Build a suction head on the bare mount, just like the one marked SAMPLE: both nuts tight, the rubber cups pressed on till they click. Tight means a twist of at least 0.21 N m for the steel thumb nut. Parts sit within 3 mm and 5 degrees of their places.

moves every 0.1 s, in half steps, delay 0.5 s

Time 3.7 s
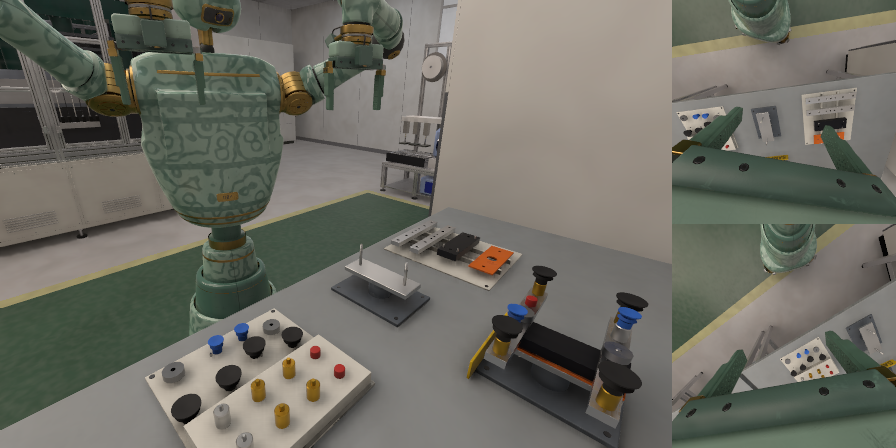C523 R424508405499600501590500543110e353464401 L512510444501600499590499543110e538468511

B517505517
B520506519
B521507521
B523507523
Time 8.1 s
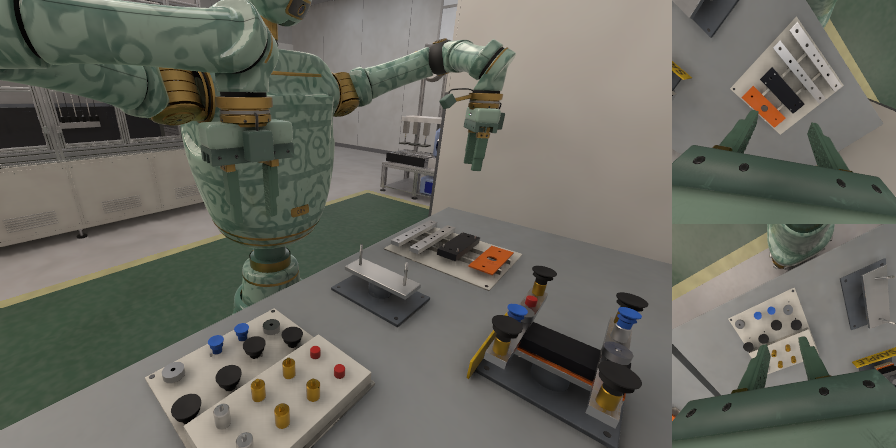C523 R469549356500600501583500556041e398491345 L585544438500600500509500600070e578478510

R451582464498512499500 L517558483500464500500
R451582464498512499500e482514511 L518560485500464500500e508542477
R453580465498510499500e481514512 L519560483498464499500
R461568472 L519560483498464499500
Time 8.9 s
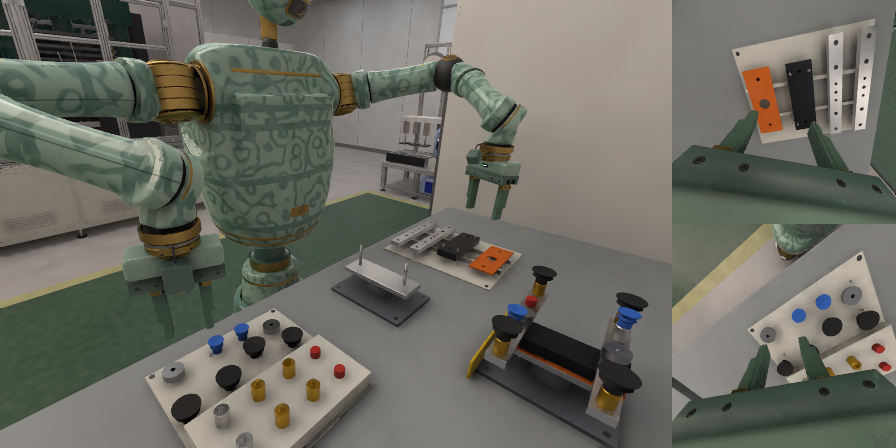C523 R448585339500600500591500542041e382504350 L593571431500600500455500590070e581491498

L515556488499484497500
R500500500 L509534493498492499500
hold
hold
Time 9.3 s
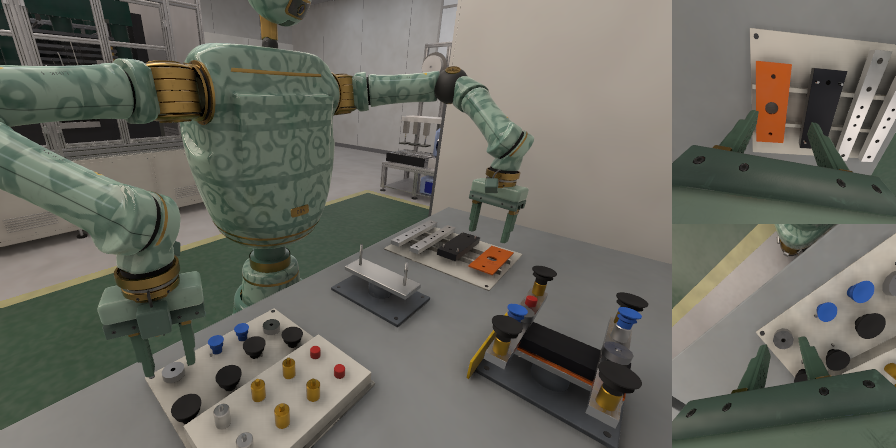C523 R444593336500600501591500541041e381506351 L597586426499600501431499573070e581498490

hold
hold
L503504497
L506508496501502498500
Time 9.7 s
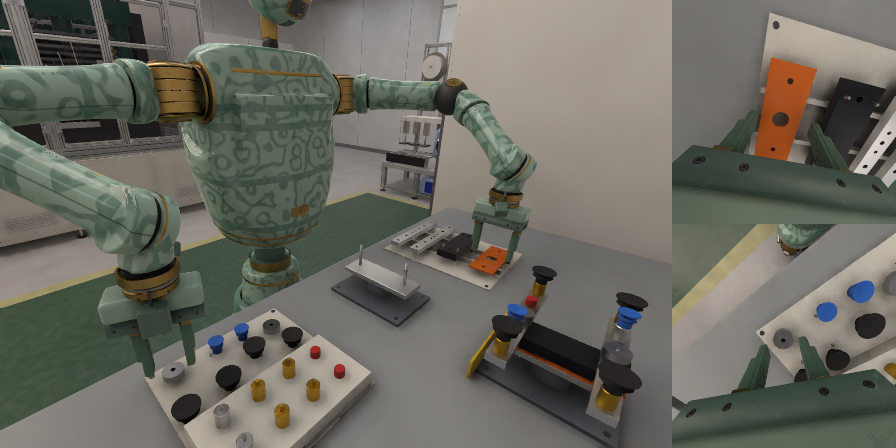C523 R444593336500600500591500541041e381506351 L599592425500600500427500569070e580504487

L505510498
L503510499
L500510500
L499508502
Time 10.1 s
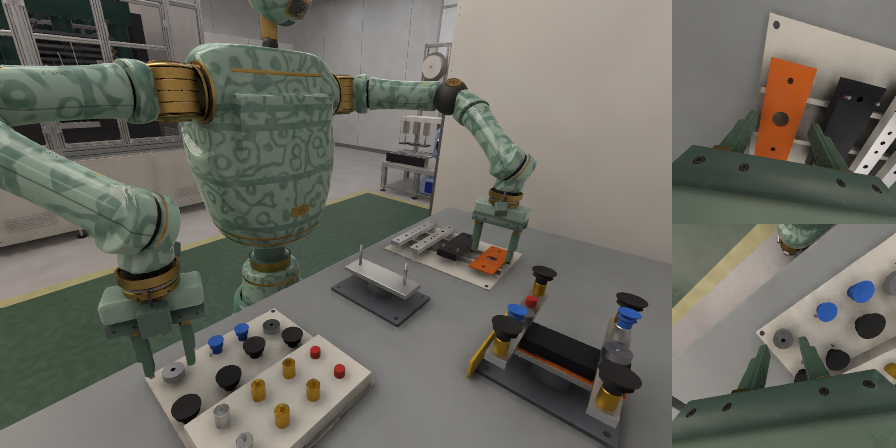C523 R444593336500600500591500541041e381506351 L599592425500600500428500569070e580504487

L499506502
hold
hold
L498498499500500500476
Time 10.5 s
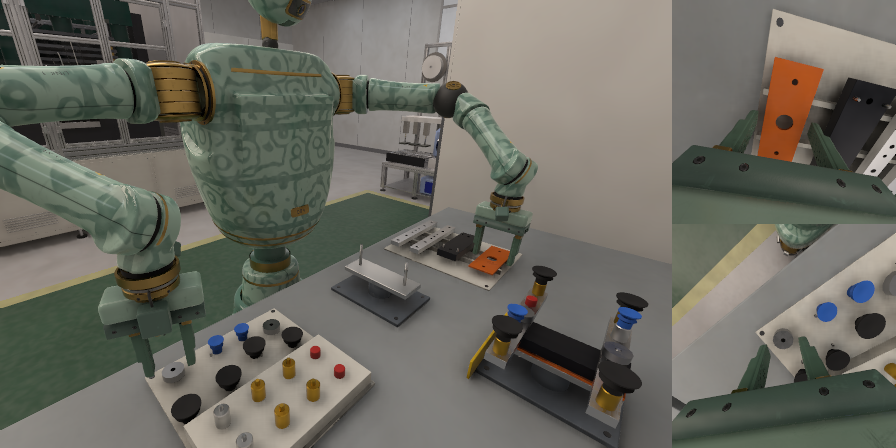C523 R444593336500600500591500541041e381506351 L600595424501600500428500570070e580506485

hold
L500500500
hold
L496494499
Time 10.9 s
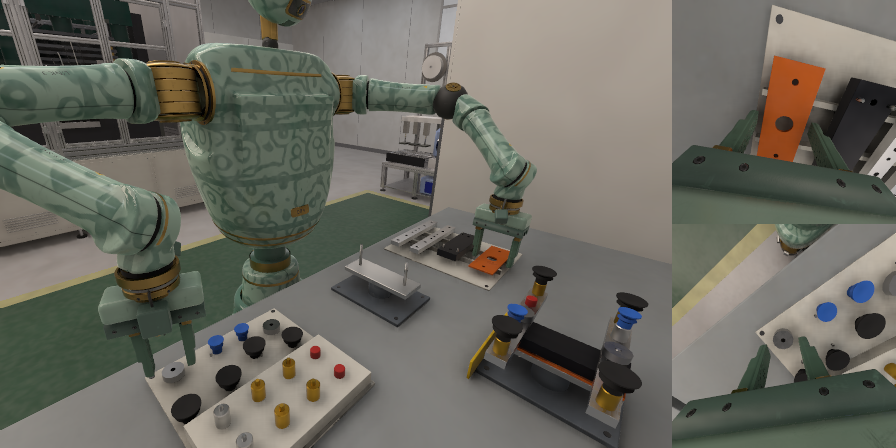C523 R444593336500600500591500541041e381506351 L600596424501600500428501570070e580506485

L478470490500508500500
L460446482500516500500
L448446478500526500500
L445460477502534501500
L445472477502538501500
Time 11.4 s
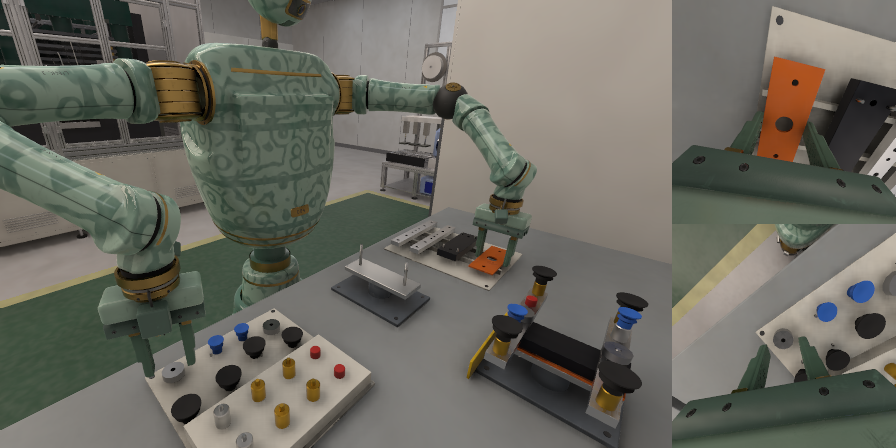C523 R444593336500600500591500541041e381506351 L600595424501600500428500570055e580506485

L445474475499538502500
L445476477499538502500e492482480
L443478476500538500500
L443480476500538500500
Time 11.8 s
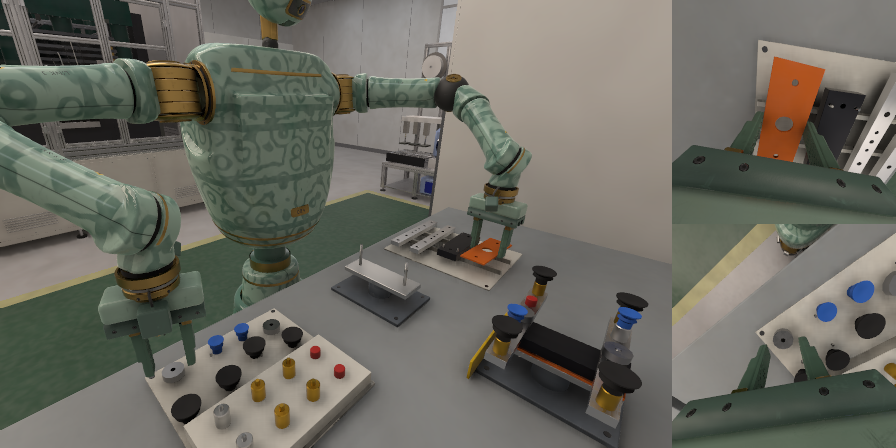C523 R444593336500600500591500541041e381506351 L591586420501600500439501579055e579499485

L443480474499538502500
L445480475499538502500
L443482476500538500500
L443484476500536500500
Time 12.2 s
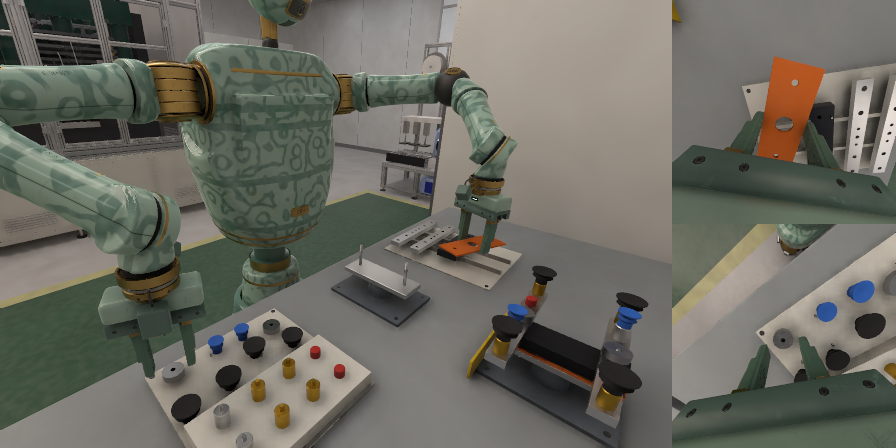C523 R444593336500600500591500541041e381506351 L578581414501600500468500595055e578496481

L443484476500536500500
L443486476500538500500
L443486476500538500500
L443488476499538502500
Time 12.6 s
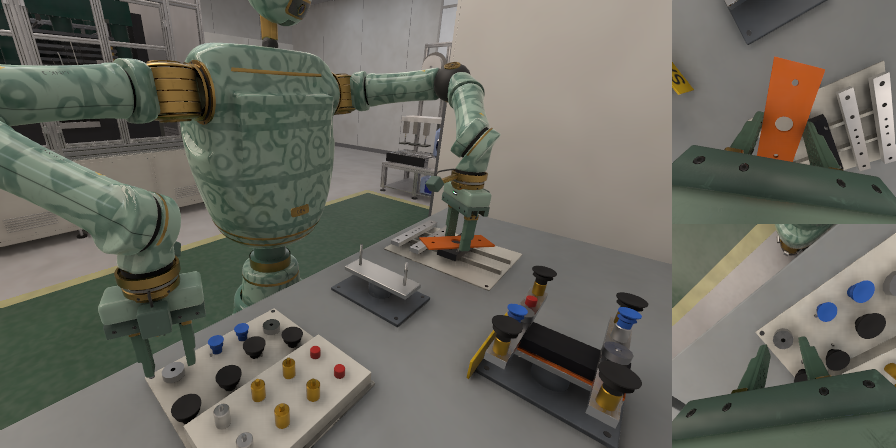C523 R444593336500600500591500541041e381506351 L567577409501600500493500600055e575494475

L443488474499536502500
L442490473500536500500
L441492475500538500500
L441492475500538500500
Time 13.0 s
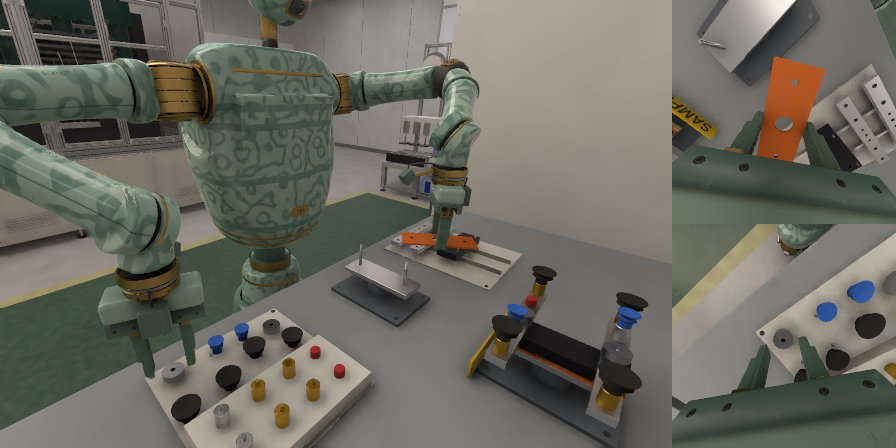C523 R444593336500600500591500541041e381506351 L553574403501600500525500597055e572494468

L443496476500536500500
L443504474499528502500
L447510477500518500500
L467508486500508500500
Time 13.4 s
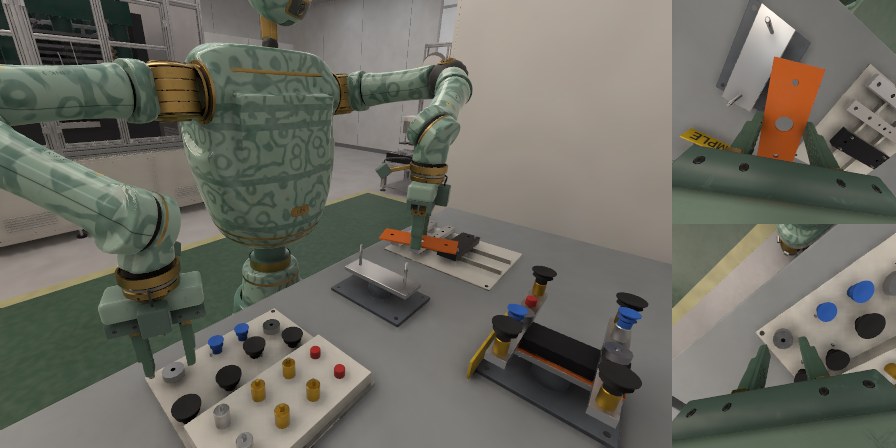C523 R444593336500600500591500541041e381506351 L542572398501600500548499588055e567494461

hold
hold
hold
hold
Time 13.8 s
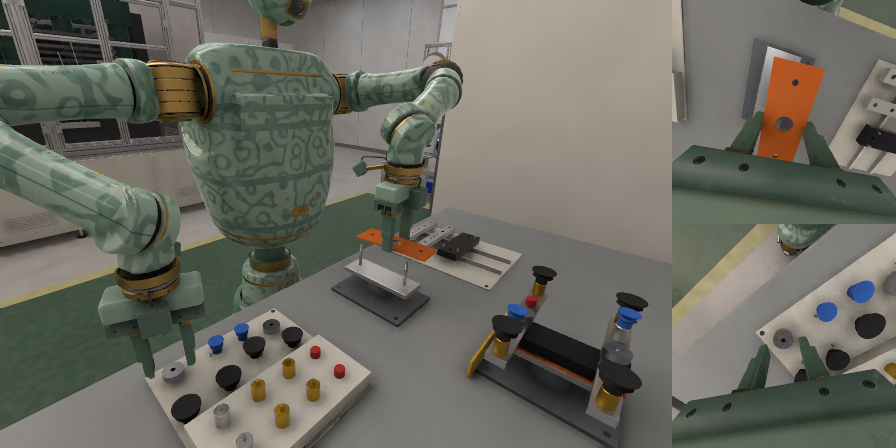C523 R444593336500600500591500541041e381506351 L529572392500600500567499574055e561496453

hold
L497500501499502497500
L495502502
L495506502
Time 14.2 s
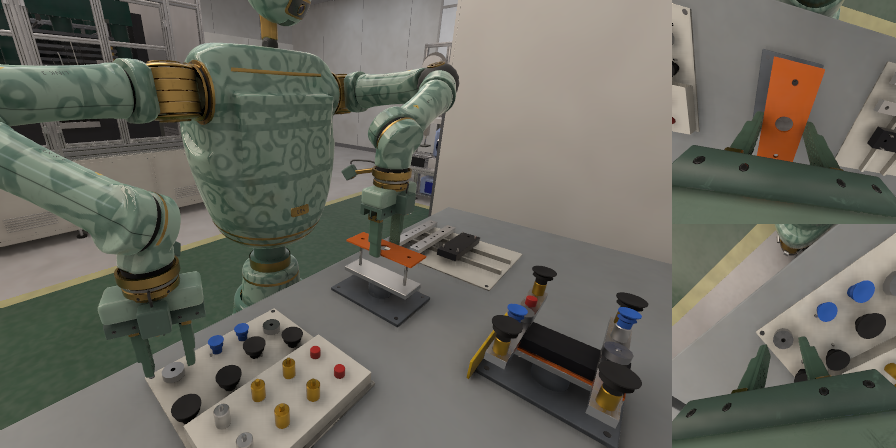C523 R444593336500600500591500541041e381506351 L527573391500600500569499572055e560497452

L497510501
L499512502
L499512502
L499516502
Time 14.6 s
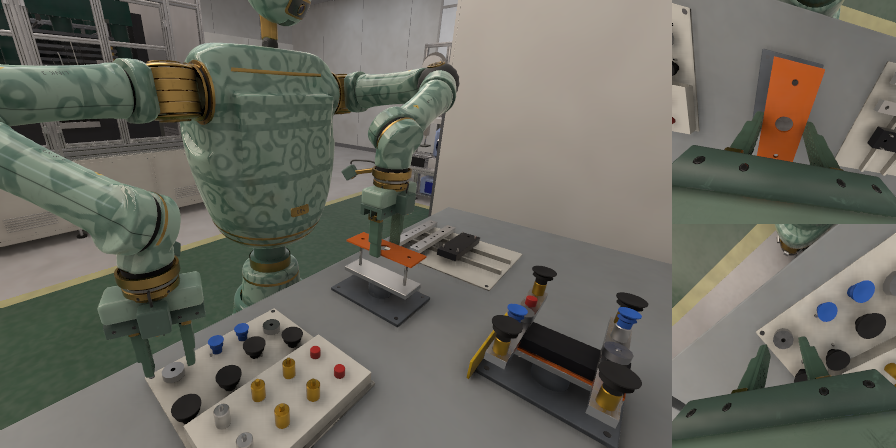C523 R444593336500600500591500541041e381506351 L526573391502600500569499572055e560497452

L500522500
L500524500
L500524500
L499524502
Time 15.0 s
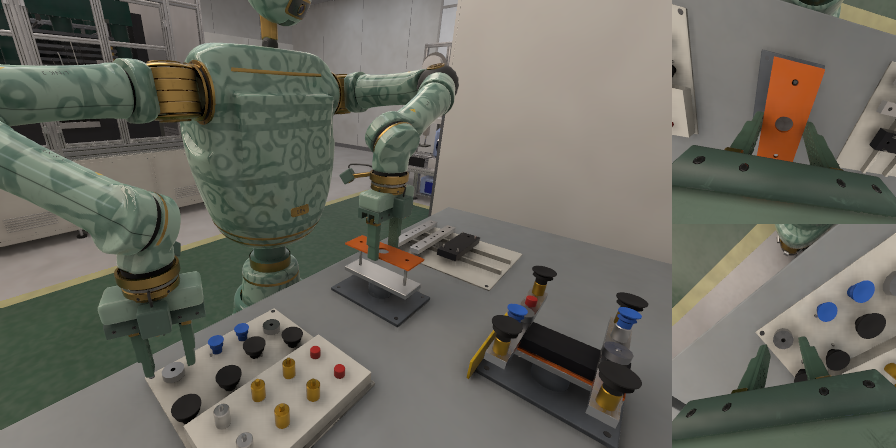C523 R444593336500600500591500541041e381506351 L526575391502600500570499572055e560498451

L499524502
L499524502
L499524502
L500518500
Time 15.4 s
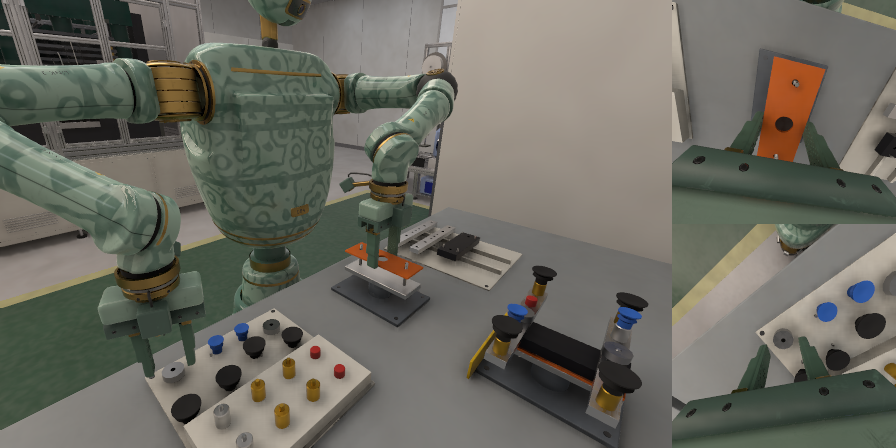C523 R444593336500600500591500541041e381506351 L526581391502600500570499572055e559502451

L500510500
hold
hold
L500508500501500498515
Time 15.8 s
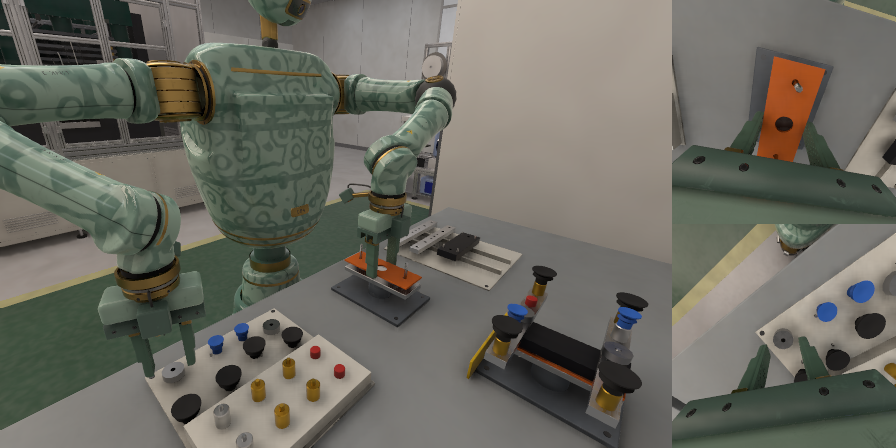C523 R444593336500600500591500541041e381506351 L526586391501600500570499572055e559506450

hold
hold
hold
L501492504
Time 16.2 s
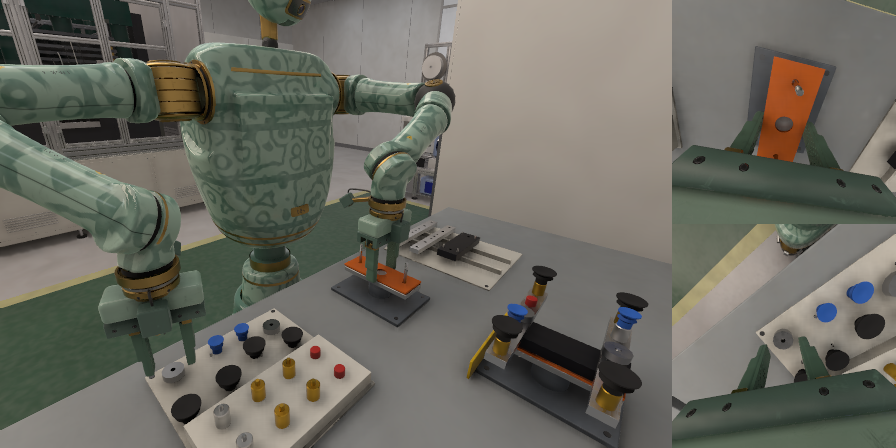C523 R444593336500600500591500541041e381506351 L526587391501600500570500572055e559506450

L511464510500504500500
L525440519500510500500
L539450533500522500500
L549474540502532501500
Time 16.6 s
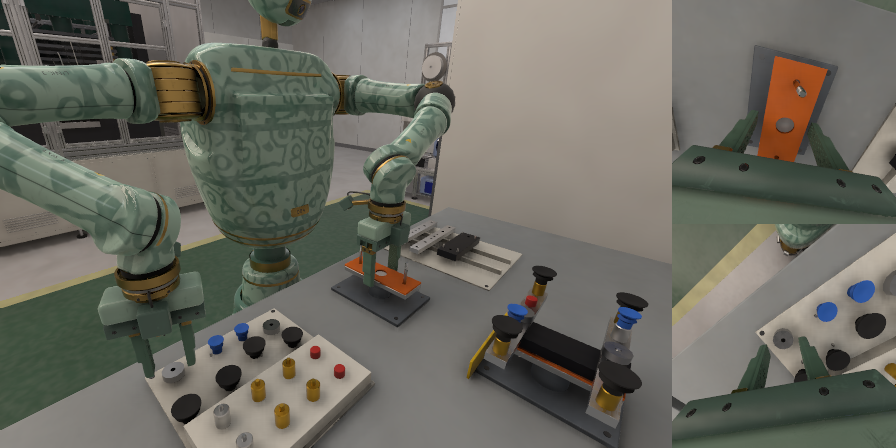C523 R444593336500600500591500541041e381506351 L526588391502600500570499572070e559507450

L551490541502538501500
L548496540502540501500
L546500539502538501500
L546502539500538500494
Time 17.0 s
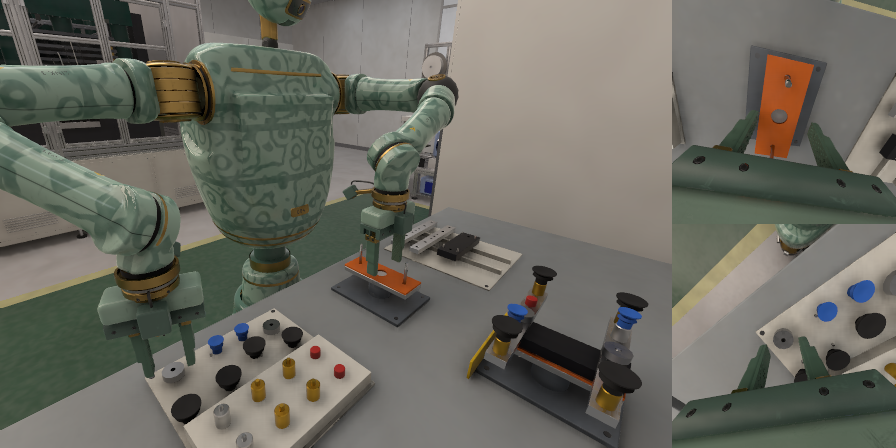C523 R444593336500600500591500541041e381506351 L530580394502600499574499568070e564501456

L546504537500538500500
L546504537500538500500
L544506537502538501500
L544506539502538501500
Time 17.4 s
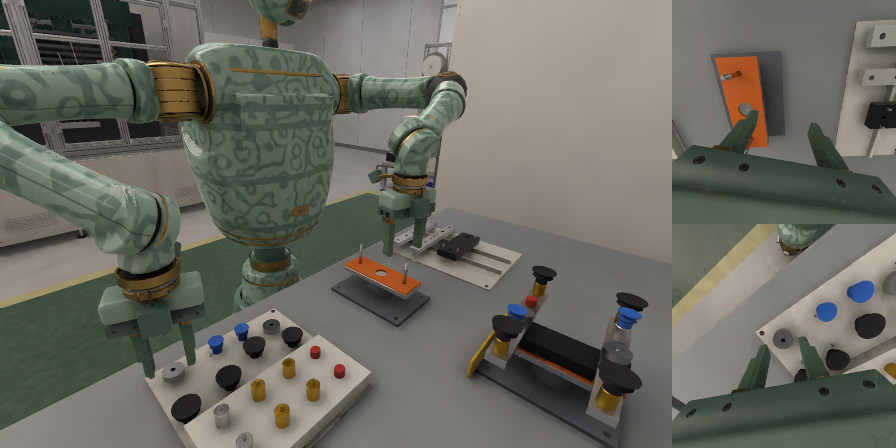C523 R444593336500600500591500541041e381506351 L540578403501600500590499544070e572502466

L546508539500538500500
L546508539500538500500
L544508537501538498500
L544508537501538498500
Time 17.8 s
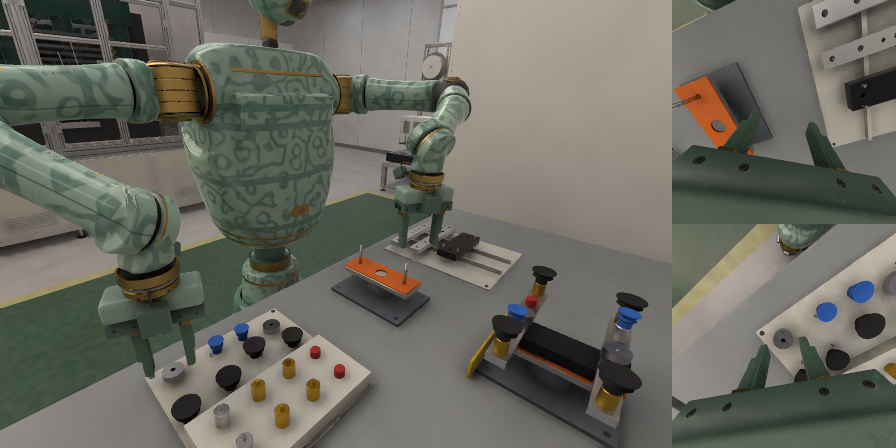C523 R444593336500600500591500541041e381506351 L551579411501600499599499516064e577505477

L544510537500538500500
L546510537500538500500
L546510537500538500500
L544512537502538501500
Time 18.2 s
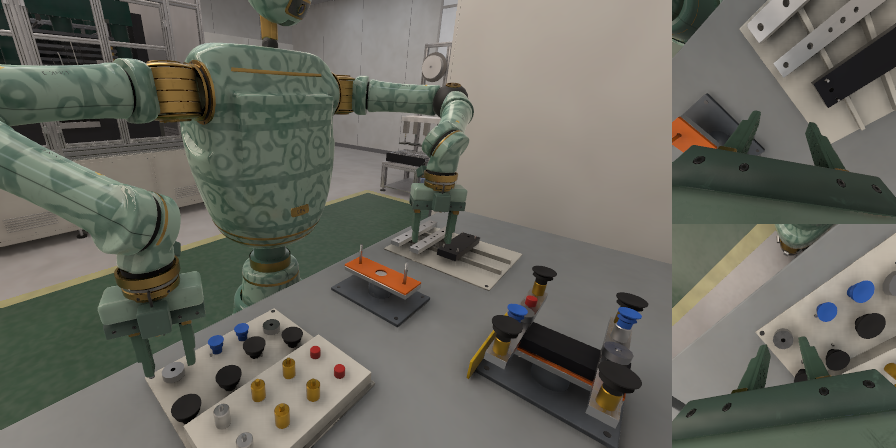C523 R444593336500600500591500541041e381506351 L560581419501600500599499487064e580507488

L544514537500538500500
L544514537500536500500
L546518537500530500500
L543520536501520498500
